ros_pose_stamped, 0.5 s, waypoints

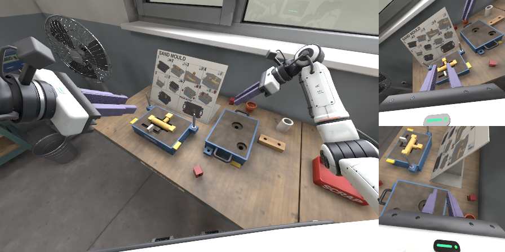R 603 -286 154, 31 51 -80, 85 -53 -1, 31. L 453 142 281, 66 -42 -62, -70 -63 -32, 31. Base. Head -6 48. Camera 148 -8 513, 66 -7 -75, -10 -99 0
right_pose: {position: {x: 0.6028, y: -0.2856, z: 0.1543}, orientation: {x: -0.832, y: -0.458, z: -0.272, w: 0.155}}
right_gripper: {position: 0.0309}
left_pose: {position: {x: 0.4529, y: 0.1417, z: 0.2814}, orientation: {x: 0.791, y: -0.428, z: 0.436, w: 0.032}}
left_gripper: {position: 0.0310}
base: {forward: 0.0000, left: 0.0000, turn_left: 0.000}
head: {pan: -0.104, tilt: 0.846}

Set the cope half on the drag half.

right_pose: {position: {x: 0.6271, y: -0.3693, z: 0.0952}, orientation: {x: -0.856, y: -0.430, z: -0.257, w: 0.129}}
left_pose: {position: {x: 0.4155, y: 0.0399, z: 0.2823}, orientation: {x: 0.663, y: -0.612, z: 0.432, w: -0.016}}
